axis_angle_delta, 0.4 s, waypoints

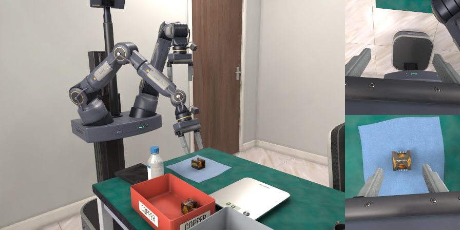R 607 56 78, 42 1 -91, 2 -100 0, 69. L 421 147 355, 0 0 -100, 0 -100 0, 110. Camera 1345 -614 431, -78 59 -20, 61 79 -3

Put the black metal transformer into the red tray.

right position: 2.0 0.1 -4.7; rotation: -0.01 -0.52 -0.86 0.9; gripper: 4.8
left position: 0.0 0.0 0.0
